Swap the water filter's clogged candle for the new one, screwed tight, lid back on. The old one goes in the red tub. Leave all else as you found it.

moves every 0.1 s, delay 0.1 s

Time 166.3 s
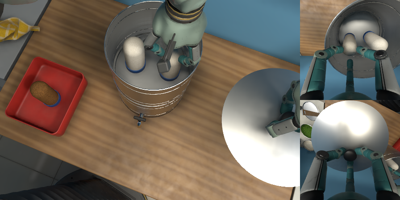C575 R558606275500600500416500554022t500480646i517512646m486509646e567559206 L513626317499600501402499479038t500527647i523487647m477486646e444557300

Rt498520489
Rt498520489
Rt498520489
Rt498520489 Lt500496500i497502500m503502500
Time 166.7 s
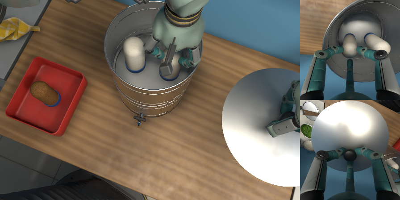C575 R558606275500600500416500554022t500480646i517512646m486509646e567559206 L513629317500600501403500477038t500527647i523487647m477486646e444559301

Rt498520489 L498499499t500495500i496502500m504502500
Rt498520489 Lt500495500i496502500m504502500
Rt498520489 Lt500495500i496502500m504502500
Rt498520489 Lt500499500i500501500m504502500
Rt498520489 Li499501500m501500500
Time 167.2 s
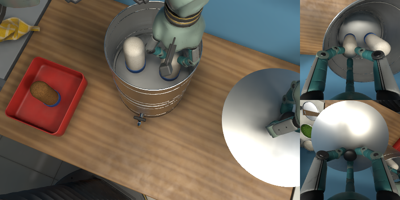C575 R558606275500600500416500554022t500480646i517512646m486509646e567559206 L513629317500600501403500477030t500522647i520488647m480488647e444559301

Rt498520489 Lt500494498i493504497m506504497
Rt498520489 Lt500493497i492504496m507504496
Rt498520489 Li491505496
Rt498520489 Lm507504497
Rt498520489 Li492504497
Rt498520489
Rt498520489
Rt498520489
Rt498520489 L497500499500501500500
Rt498520489 L497500499500505500500
Rt498520489 L498500499500510500500
Rt498520489 L498501499500518500500
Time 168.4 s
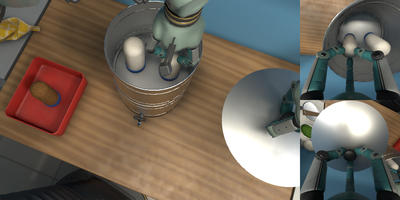C575 R558606275500600500416500554022t500480646i517512646m486509646e567559206 L513628317500600501402500480027t500520646i519488646m481489646e444559301

Rt498520489 L498501499500526500500
Rt498520489 L497501499500533500500
Rt498520489 L497501499500538501500
Rt498520489 L498501499500540501500
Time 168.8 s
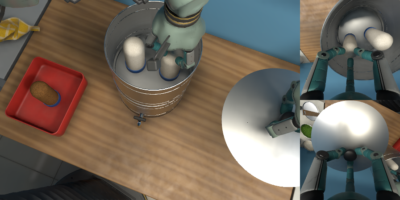C575 R558606275500600500416500554022t500480646i517512646m486509646e567559206 L513628317501600501400500507026t500520646i518488646m481490646e444559301

Rt498520489 L498501499500541501500
Rt498520489 L497501499500541500500
Rt498520489 L497501499500541500500
Rt498520489m526486482 L497501499500541500500
